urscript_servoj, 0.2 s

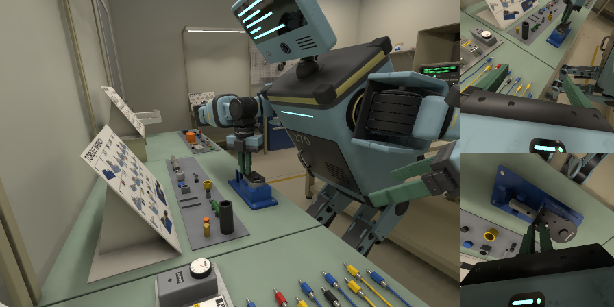R joints 116 20 -81 126 -91 99 -116, 346 -40 84, 0 -1 -100, -67 75 -1, 11. L joints 135 127 -88 128 140 -78 -64, 274 405 195, 34 -75 -58, -91 -41 0, 110. Torso joints 329. Base. Camera 631 651 368, -31 -91 -28, -94 34 -6
servoj([2.0228, 0.3518, -1.4188, 2.2067, -1.5901, 1.7347, -2.0245]) # right
rq_move(230) # right
servoj([2.3508, 2.2131, -1.5392, 2.2319, 2.4495, -1.3659, -1.1158]) # left
rq_move(0) # left
set_torso([0.329])
set_base([0.000, 0.000, 0.0000])

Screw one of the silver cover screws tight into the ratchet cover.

servoj([2.0228, 0.3532, -1.4185, 2.2043, -1.5904, 1.7348, -2.0283]) # right
rq_move(255) # right
